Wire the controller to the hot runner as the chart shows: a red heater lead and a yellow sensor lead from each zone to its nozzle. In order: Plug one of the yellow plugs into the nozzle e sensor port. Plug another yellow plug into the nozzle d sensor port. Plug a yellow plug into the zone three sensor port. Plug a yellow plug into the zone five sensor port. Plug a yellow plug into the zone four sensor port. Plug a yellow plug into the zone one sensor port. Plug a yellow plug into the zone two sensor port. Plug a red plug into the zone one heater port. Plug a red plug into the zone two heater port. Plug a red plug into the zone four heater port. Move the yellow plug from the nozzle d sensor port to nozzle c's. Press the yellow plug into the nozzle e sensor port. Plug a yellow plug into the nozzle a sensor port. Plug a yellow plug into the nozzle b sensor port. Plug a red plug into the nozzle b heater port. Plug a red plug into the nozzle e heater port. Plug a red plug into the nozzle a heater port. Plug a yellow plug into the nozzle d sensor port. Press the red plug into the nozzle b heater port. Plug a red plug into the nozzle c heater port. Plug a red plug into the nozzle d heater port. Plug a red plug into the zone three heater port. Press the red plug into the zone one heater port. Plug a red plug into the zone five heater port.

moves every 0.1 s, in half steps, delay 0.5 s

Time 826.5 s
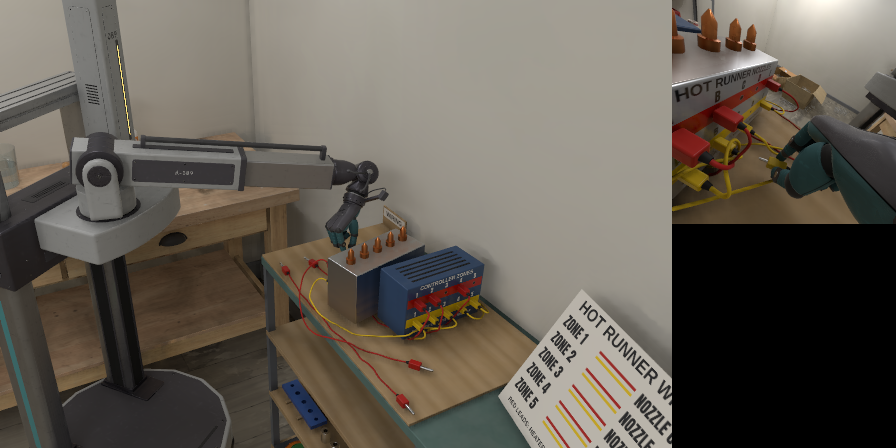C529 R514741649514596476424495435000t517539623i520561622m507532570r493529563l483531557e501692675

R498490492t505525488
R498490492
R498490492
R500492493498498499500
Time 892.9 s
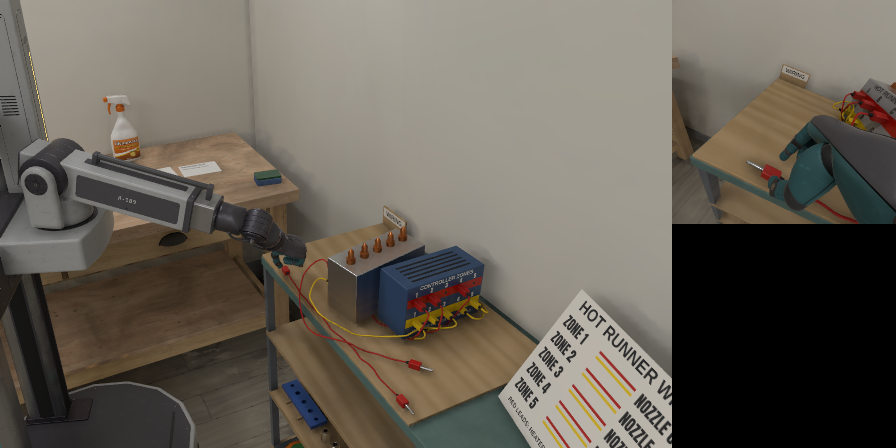C529 R472746643485594530589500545010t515527622i515568623m506536587r492531578l482533570e432695615

hold
hold
Rt500501500
Rt500505500i500497500
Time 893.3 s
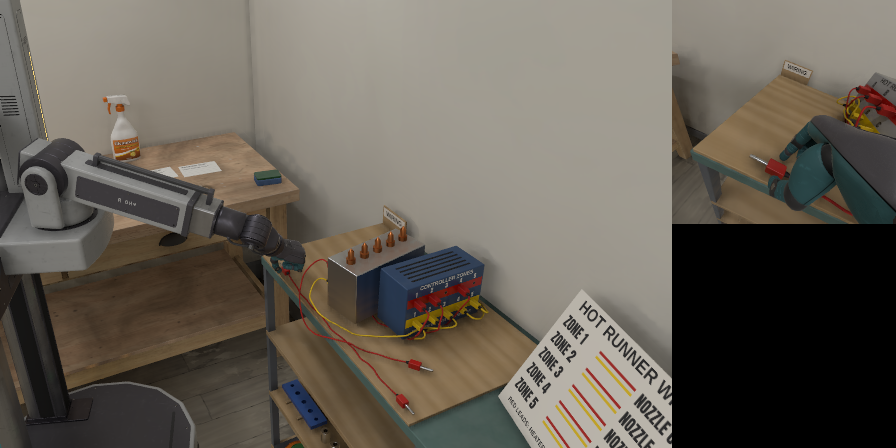C529 R471750643485594530589500545010t515527622i515568623m506536587r492531578l482533570e432698615

hold
Rt500504500i501496500
Rt500504500i501496499
Rt500504500i501495499
Rt500504500i500498500
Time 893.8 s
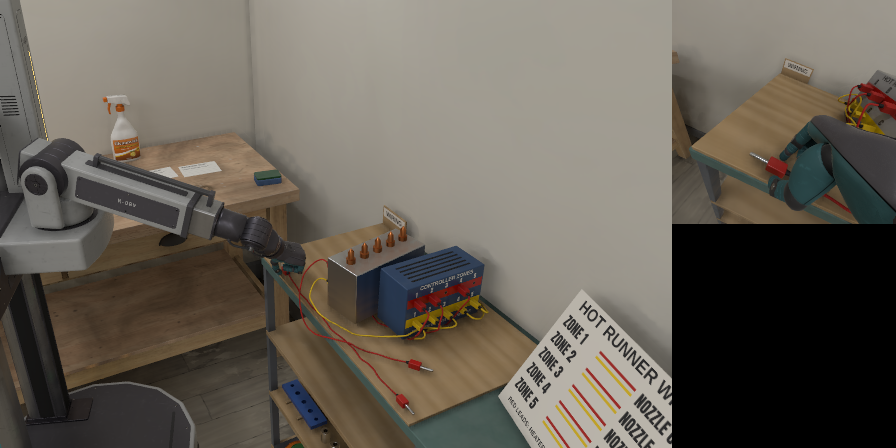C529 R471752643485594530589500545010t515528622i515568623m506536587r492531578l482533570e432699615

Rt500506498
Rt503522490i503481494m500499496r500499497l501499498
Rt505535479i506465484m500498496r500499496l502499496
Rt506537476i508460479m500498496r500499496
